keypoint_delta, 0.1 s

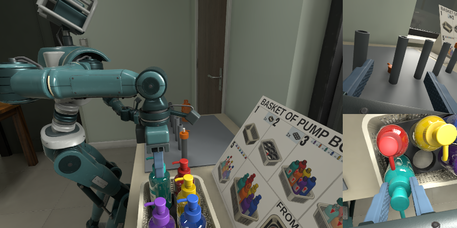R -42 282 403, 0 100 0, 13 0 -99, 31. L -70 346 901, 91 0 -42, -42 0 -91, 80. Base. Camera 1241, -1 34 94, 100 4 0

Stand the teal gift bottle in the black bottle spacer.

R500509500504500470496500531 L500500500
